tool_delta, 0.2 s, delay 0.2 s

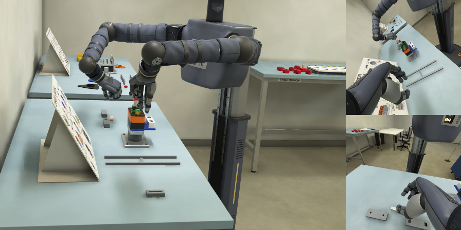R -238 528 2151, -2 86 51, 100 -1 5, 15, tips 15 26 124, 15 68 125, 6 44 74, -10 41 66, -22 39 59. L -59 403 1537, 0 100 0, 30 0 -96, 26, tips 14 -26 124, 24 -67 125, 6 -67 125, -10 -40 66, -22 -39 60. Base. Camera 1490, 2 27 96, 100 -8 0

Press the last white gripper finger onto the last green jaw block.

R472500548501499500499t500500500i499500500m500500500r500500500l501500500 L500500500500500500501t500500500i500500500m500500500r500500500l500500500 B500500500
